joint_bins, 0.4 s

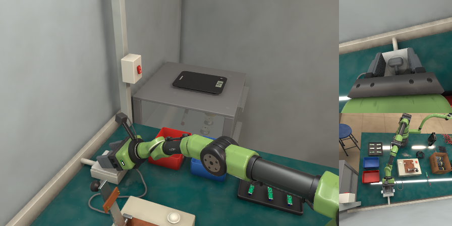R joints 25 95 27 98 23 60, 558 -190 63, 90 -5 -44, -5 -100 0, 55. Camera 191 338 602, 28 -80 -53, -94 -34 2

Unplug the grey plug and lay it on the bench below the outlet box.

128 128 128 128 128 128 39
